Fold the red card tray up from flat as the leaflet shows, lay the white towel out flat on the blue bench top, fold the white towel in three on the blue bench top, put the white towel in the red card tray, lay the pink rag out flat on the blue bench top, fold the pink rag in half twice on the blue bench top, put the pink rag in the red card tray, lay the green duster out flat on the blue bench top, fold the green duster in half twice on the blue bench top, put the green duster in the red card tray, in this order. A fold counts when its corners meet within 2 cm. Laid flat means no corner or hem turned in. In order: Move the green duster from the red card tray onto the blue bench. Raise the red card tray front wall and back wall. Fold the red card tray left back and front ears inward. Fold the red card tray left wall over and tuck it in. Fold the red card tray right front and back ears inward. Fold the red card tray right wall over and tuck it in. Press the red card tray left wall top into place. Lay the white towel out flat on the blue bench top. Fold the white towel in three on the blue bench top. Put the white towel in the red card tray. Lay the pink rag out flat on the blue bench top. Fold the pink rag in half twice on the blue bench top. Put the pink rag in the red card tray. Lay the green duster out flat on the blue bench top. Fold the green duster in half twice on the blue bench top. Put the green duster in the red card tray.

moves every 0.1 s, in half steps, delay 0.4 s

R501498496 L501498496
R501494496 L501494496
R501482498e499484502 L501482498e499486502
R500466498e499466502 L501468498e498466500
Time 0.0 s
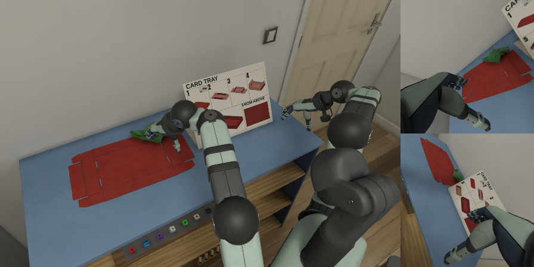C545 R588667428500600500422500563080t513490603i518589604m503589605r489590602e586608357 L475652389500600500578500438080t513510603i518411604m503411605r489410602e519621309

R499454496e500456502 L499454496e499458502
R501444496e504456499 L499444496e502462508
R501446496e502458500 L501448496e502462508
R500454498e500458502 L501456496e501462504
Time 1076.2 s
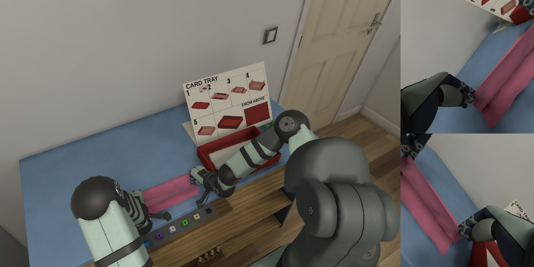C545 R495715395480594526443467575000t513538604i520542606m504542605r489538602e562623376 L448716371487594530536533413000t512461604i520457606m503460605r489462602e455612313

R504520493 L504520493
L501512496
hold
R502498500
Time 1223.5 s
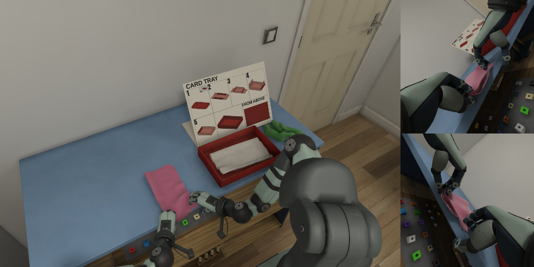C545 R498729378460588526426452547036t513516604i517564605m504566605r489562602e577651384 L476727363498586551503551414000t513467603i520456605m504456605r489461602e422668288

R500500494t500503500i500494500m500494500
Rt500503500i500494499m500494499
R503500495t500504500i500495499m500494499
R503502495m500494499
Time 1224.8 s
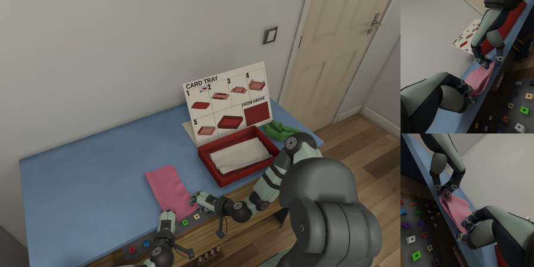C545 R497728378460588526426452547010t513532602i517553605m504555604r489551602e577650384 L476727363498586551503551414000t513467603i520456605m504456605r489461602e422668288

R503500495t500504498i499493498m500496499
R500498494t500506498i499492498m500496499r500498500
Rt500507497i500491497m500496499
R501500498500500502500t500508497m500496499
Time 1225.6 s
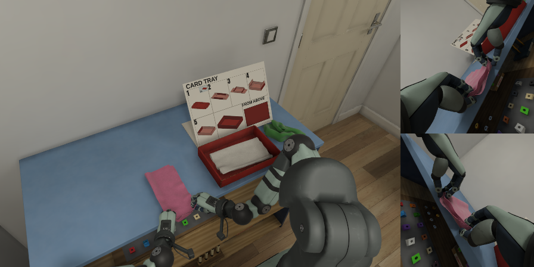C545 R497728376457586527427450546001t514537601i517549604m503552604r489547602e577653384 L476727363498586551503551414000t513467603i520456605m504456605r489461602e422668288

hold
R501498498
Rt500511495i499489496
Rm501494498
hold
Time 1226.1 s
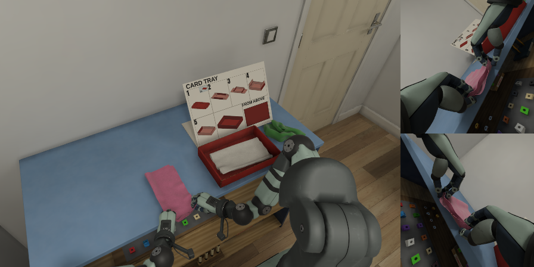C545 R498728376457586527427449546000t514537602i518549605m503551605r489545602e577654384 L476727363498586551503551414000t513467603i520456605m504456605r489461602e422668288

Rr500499500
Rt500512495
hold
hold
hold
Ri499489496
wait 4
R503490497500500498500 L502494500498500500500
R503482497499500496500 L501484498494500500500
R501480496497500497500m500494498 L501478498494500500500
R500478494497500497500t501512495m500494498r500499500 L503476497494500500500m500505498
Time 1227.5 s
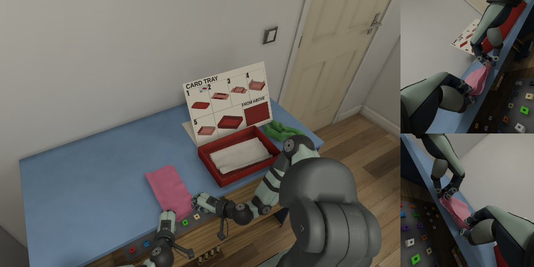C545 R497727376457586527427449546000t514537602i517548605m504551605r489544602e577653384 L476727363498586551503551414000t513467603i520456605m504456605r489461602e422668288

R500468494496500493500 L507466496492500500500
R500460494494500491500i499488495 L507458496489500499500
R503456495493500489500 L505458495487500499500e507422504
R503456497493500489500t501513494 L503460495485500500500
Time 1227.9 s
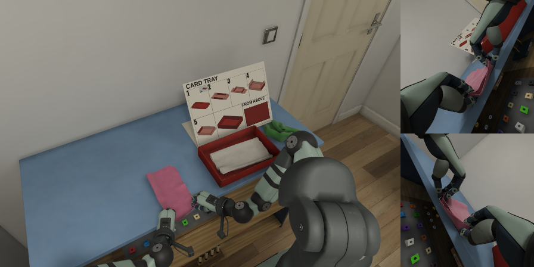C545 R497724376459588525426452547000t514537602i517549605m503549605r489544602e578646383 L476724363498588548503548412000t513467603i520456605m504456605r489461602e421661287

R501458498493500489500 L499462496486500501500
R501460498493500489500 L497460497486500501500
R503458497495500489500 L501456496487500499500
R505454497495500489500e504448468 L504454493490498500500
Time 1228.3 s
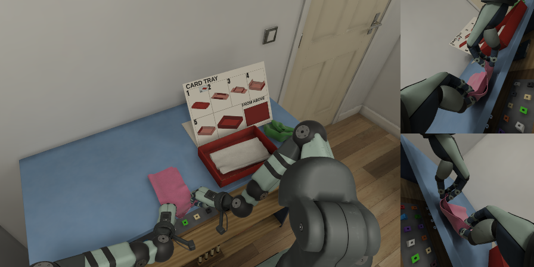C545 R497715375465591522423459548000t514537602i517549605m503549605r489543602e579630379 L477715363499591541503541409000t513467603i520456605m503456605r489461602e423645288

R505452495496502491500 L504452491490498500500
R507452494496502493500 L504450493490500500500
R506454492496500493500 L502450493490500500500e516460483
R504454493494500491500 L503454495490498500500
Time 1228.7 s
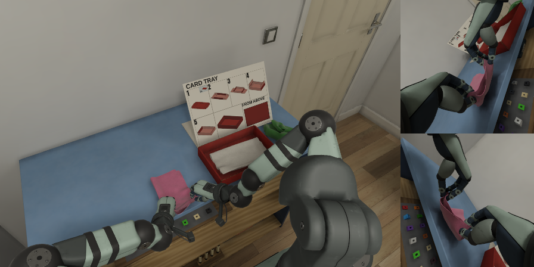C545 R498707374472594517420467550000t514537602i516549605m503549605r489543602e578617372 L477706362499595533503533405000t513467603i520456605m503456605r489461602e429630290

R504452493494500491500 L503454497492500500500
R504450493496500493500 L505454497492500500500
R504452491496500493500 L507454494492500500500
R506456490496500493500 L508454490492500500500
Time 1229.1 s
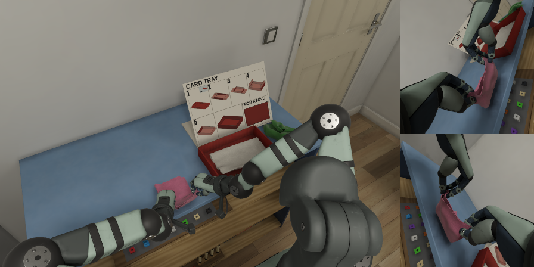C545 R499697373478596514418474551000t513537602i516549605m503549605r489543602e581608365 L477696361499597525503525403000t513467603i520456605m503456605r489461602e433619286

R506454490497500495500 L508456490492500500500
R504454491497500495500 L508456492492500500500
R506454490496500493500 L508454492492500500500
R506456490496500493500 L506456490494500500500
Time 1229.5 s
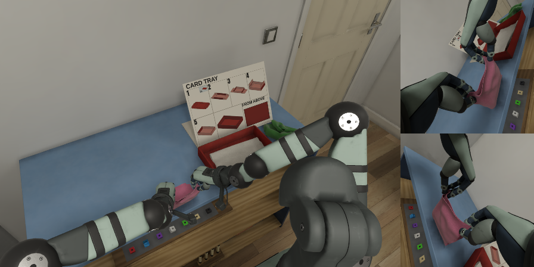C545 R500686372484598510417481552000t513537602i516549605m503549605r489543602e585601358 L478686360499598519503519402000t513467603i520456605m503456605r489461602e436612282

R504464491 L504462493496500499500
R502474493 L502472493
R503478495 L501476496
R503478495 L500478498
